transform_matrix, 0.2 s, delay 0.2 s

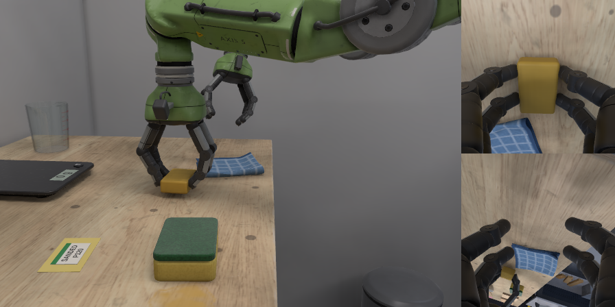R 558 -372 74, 11 42 -90, -93 -27 -24, 59, tips 18 -38 146, 18 38 146, -18 38 146, -18 -38 147. L 603 -39 30, 0 0 -100, 100 -7 0, 39, tips 18 27 146, 18 -28 146, -18 -28 146, -18 27 146. Camera 461 593 240, 9 -96 -26, -100 -9 0
right matrix: 0.341 -0.933 0.114 0.558 -0.868 -0.266 0.418 -0.372 -0.360 -0.241 -0.901 0.074; gripper: 0.059; thumb: 0.018 -0.038 0.146; index: 0.018 0.038 0.146; middle: -0.018 0.038 0.146; ring: -0.018 -0.038 0.147
left matrix: 0.071 0.997 -0.001 0.603 0.997 -0.071 -0.002 -0.039 -0.002 -0.001 -1.000 0.030; gripper: 0.039; thumb: 0.018 0.027 0.146; index: 0.018 -0.028 0.146; middle: -0.018 -0.028 0.146; ring: -0.018 0.027 0.146

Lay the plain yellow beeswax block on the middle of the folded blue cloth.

right matrix: 0.341 -0.933 0.114 0.557 -0.869 -0.266 0.418 -0.372 -0.360 -0.242 -0.901 0.074; gripper: 0.060
left matrix: -0.004 1.000 -0.001 0.588 1.000 0.004 -0.002 -0.072 -0.002 -0.001 -1.000 0.074; gripper: 0.024; thumb: 0.018 0.007 0.139; index: 0.018 0.001 0.135; middle: -0.018 0.001 0.135; ring: -0.018 0.000 0.136
